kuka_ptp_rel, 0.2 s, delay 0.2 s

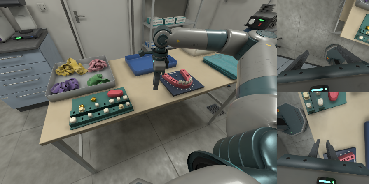R joints 103 63 -96 120 -82 92 -4, 506 -344 110, 0 0 -100, 87 -49 0, 29. L joints 116 71 -84 116 112 -113 69, 441 421 264, -1 0 -100, 33 -94 0, 128. Torso joints 629. Base. Head -28 44. Camera 127 -38 518, 64 -33 -69, -46 -89 0

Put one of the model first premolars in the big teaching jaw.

R: PTP_REL {A1 -1.16, A2 -6.02, A3 1.12, A4 0.11, A5 0.30, A6 -0.70, A7 -0.31}
